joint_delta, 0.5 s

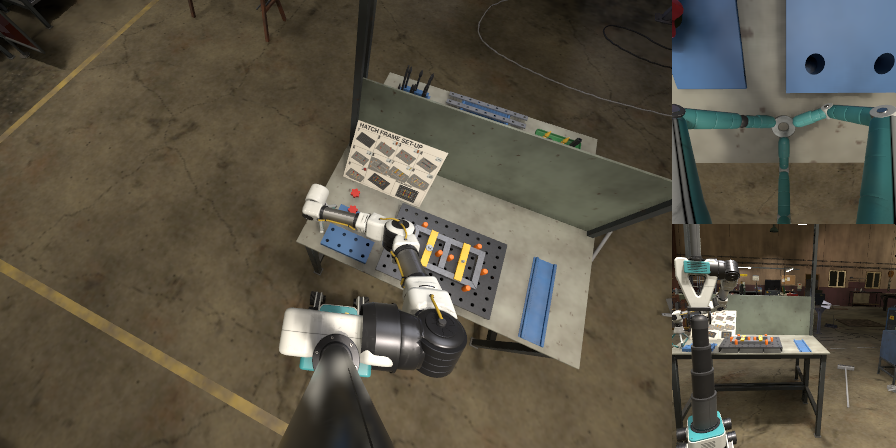R joints 53 0 -94 69 56 -75 -56, 509 128 799, 0 0 -100, -66 76 0, 26, tips 0 -19 166, 17 10 167, -17 10 167. Torso joints 543. Base. Camera 30 3 2042, 36 4 -93, 11 -99 0

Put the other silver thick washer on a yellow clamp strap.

R507506506520503486507484t500503499i495497498m504497498 B500500500
